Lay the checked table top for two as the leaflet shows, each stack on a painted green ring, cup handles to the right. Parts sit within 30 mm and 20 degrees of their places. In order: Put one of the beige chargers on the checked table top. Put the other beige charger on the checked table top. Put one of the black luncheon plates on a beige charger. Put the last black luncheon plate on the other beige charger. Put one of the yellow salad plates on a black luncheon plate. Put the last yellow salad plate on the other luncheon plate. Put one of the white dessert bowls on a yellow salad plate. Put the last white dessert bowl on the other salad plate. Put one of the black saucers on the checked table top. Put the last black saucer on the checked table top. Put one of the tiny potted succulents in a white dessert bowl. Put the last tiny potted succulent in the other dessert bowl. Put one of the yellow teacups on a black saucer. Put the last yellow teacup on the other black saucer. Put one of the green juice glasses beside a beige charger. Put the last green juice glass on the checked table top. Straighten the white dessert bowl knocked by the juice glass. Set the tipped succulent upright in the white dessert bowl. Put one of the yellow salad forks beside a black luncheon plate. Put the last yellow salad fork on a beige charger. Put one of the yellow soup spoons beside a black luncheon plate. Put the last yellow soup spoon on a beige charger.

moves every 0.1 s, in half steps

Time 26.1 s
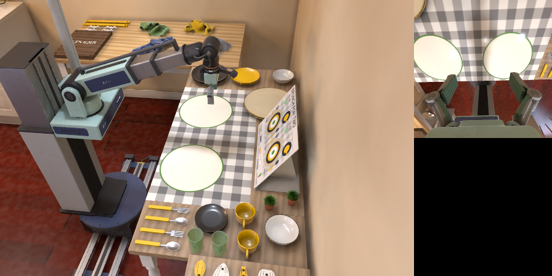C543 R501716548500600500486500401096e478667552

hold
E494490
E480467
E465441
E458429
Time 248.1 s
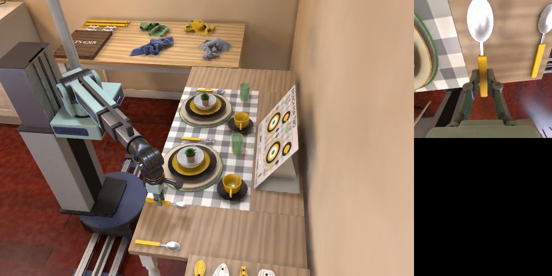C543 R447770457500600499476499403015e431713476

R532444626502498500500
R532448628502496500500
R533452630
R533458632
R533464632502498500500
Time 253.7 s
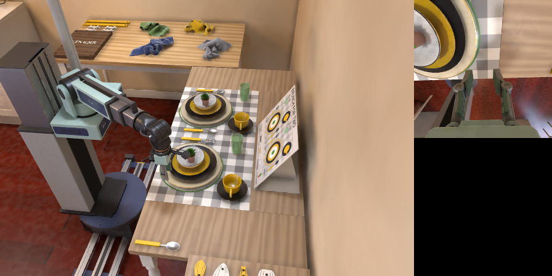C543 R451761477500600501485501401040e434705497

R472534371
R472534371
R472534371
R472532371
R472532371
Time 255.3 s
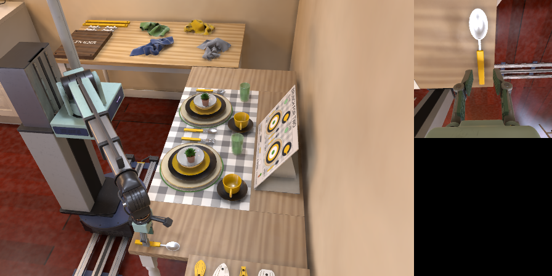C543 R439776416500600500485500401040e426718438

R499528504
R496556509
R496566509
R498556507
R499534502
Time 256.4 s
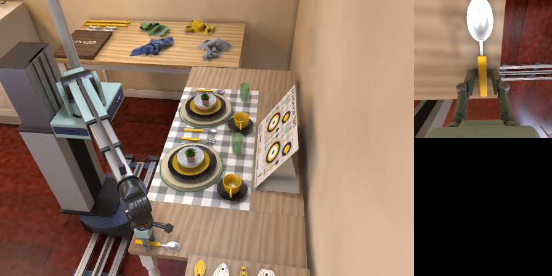C543 R438787418500600500485500401022e426728439

hold
hold
hold
R500492500
R500480500
R500460500
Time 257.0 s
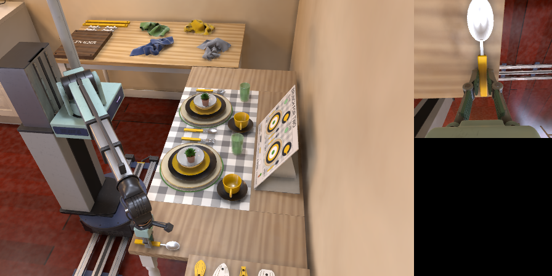C543 R438785418500600500485500401015e426727439

R500444500
R500446500
R500464500
hold
hold
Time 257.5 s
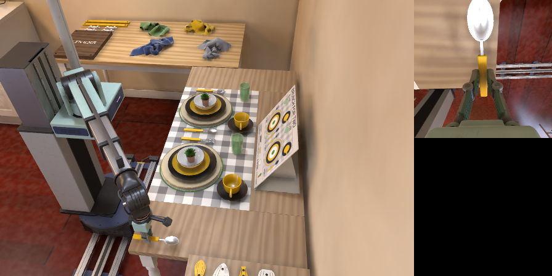C543 R438777418500600500485500401015e426719439

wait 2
R511496528
R525490558
R537486590
R543482605
R547484614
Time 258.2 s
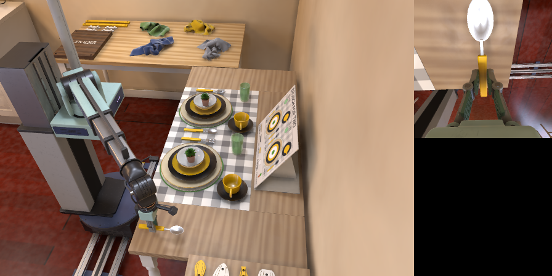C543 R443775430500600500485500401015e430718451

R548484618
R548488618
R548492618
R550500617
R550510615
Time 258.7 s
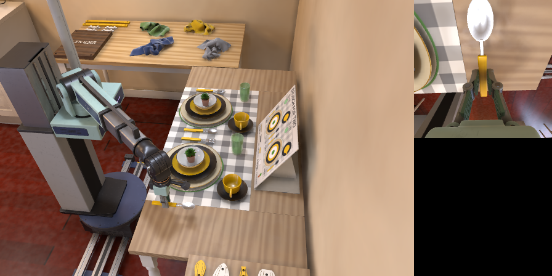C543 R453773455500600499485499401015e437716474

R545532606
R537552592
R526560564
R514558538
R506546515
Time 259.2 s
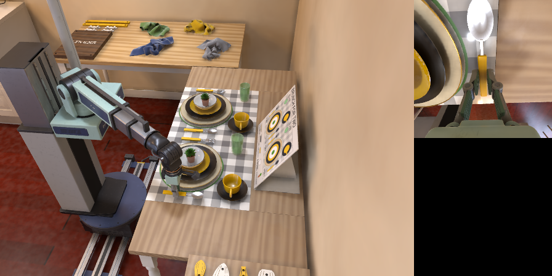C543 R461782473500600500485500401015e442724490

R501534506500500500514
R502520501500500500513
R500510500
hold
hold
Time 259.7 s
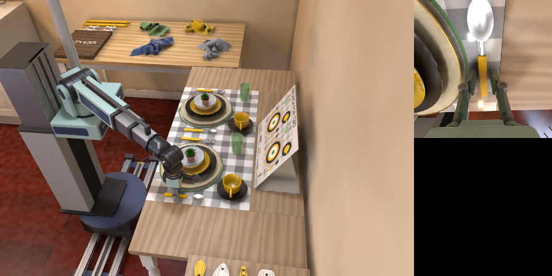C543 R461787473500600500485500401028e443728490

hold
R500484500
R498464500
R493438506
R488418511500500500532
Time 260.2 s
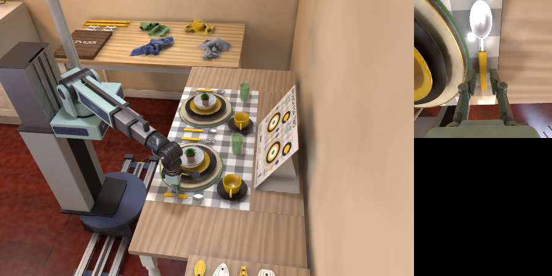C543 R460780474500600500485500401028e442723491

R479402522
R469394531
R460392537
R458394539
R462410536
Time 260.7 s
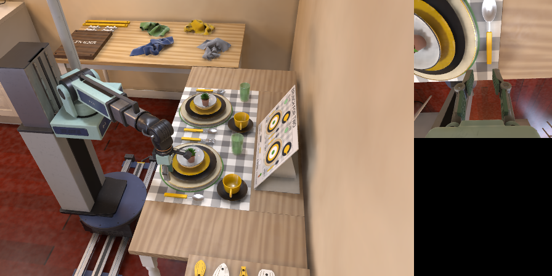C543 R453758481500600500485500401048e436705497

R469428531
R480456519
hold
hold
hold
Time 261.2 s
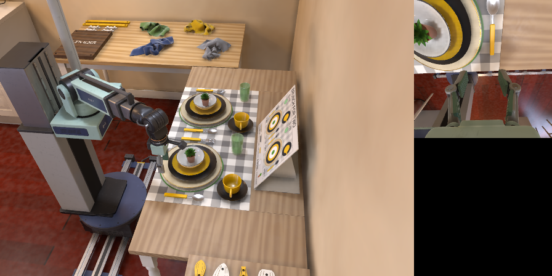C543 R450750484500600500485500401060e432697501

hold
hold
hold
hold
hold
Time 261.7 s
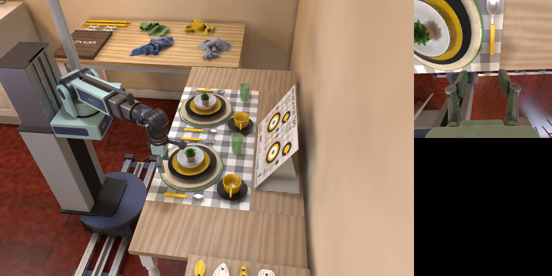C543 R450750484500600500485500401060e432697500

hold
hold
hold
hold
hold
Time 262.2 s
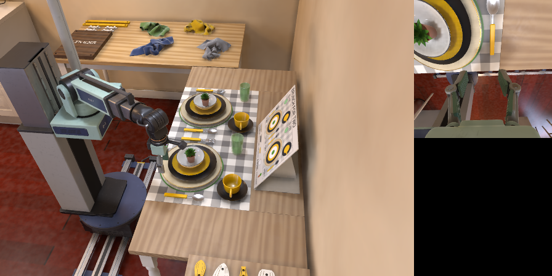C543 R450750484500600500485500401060e432697500

done
